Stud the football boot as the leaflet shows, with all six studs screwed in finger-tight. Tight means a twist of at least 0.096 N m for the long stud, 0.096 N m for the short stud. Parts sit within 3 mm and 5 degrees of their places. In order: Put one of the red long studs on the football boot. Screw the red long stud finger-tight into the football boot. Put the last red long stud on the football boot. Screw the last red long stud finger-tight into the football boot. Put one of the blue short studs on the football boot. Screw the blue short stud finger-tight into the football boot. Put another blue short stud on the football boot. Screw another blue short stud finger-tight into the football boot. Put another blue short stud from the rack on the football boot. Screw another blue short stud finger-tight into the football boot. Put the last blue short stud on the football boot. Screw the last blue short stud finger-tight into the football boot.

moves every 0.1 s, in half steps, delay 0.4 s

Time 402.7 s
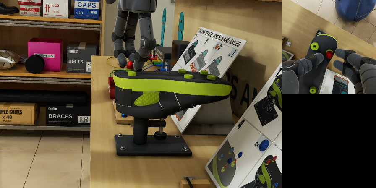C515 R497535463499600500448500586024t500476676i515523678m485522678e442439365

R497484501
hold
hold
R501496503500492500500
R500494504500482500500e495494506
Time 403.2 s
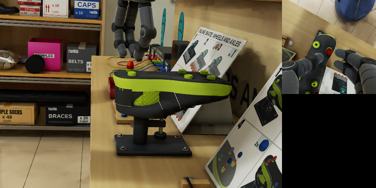C515 R497529463499600500448499586024t500476676i515523678m485522678e440437366

R499492506498472499500
R498490508498466499500
R499488511500462500500
R501488512500460500500
R501486516500460500500e489488517
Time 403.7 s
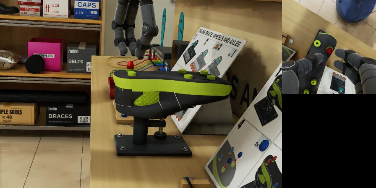C515 R497528463499600500443499582024t500476676i515523678m485522678e439436367

R502484519500462500500
R502484523500462500500
R504484524500460500500
R502486528500460500500
R503486530501462498500
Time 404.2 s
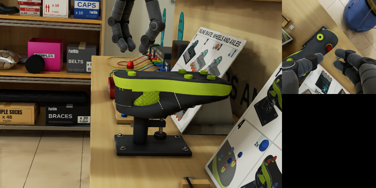C515 R498526465499600500419500558024t500476676i515523678m485522678e436433371

R504490533501462498500e517500524
R505492536500462500500e526504524
R505496538500462500500
R506496541500460500500
R504498542500460500500
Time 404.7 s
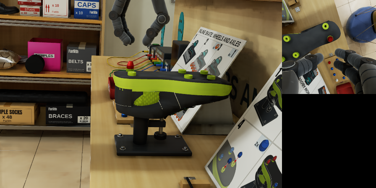C515 R499522471499600500403500526024t500476676i515523678m485522678e435430378

R505502543500462500500
R505508543501462498500
R505512543501462498500e536514522
R505514540501462498500
R506520541500460500500
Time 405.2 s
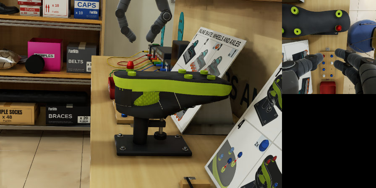C515 R501522481499600499401499490024t500476676i515523678m485522678e438428387

R505522540500460500500
R505526540500462500500
R505532534501462498500
R504536529503462499500
R504536524502460501500
